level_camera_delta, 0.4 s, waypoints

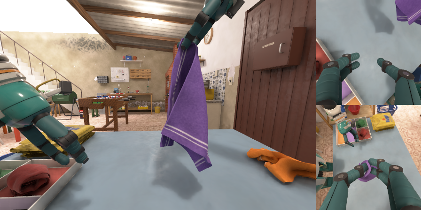R 67 -101 285, -61 79 7, 11 0 99, 0, tips 0 -7 144, 12 8 145, -12 7 145. L -166 129 204, 43 87 24, 82 -25 -52, 40, tips 0 29 146, 12 -28 146, -12 -28 146. Base. Head -3 9. Camera 276, 0 15 99, 100 0 0

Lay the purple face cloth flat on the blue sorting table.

R500500500t500506498i500495498m500496498 L551493501543532482499t500500500i500500500m500500500 B500500500
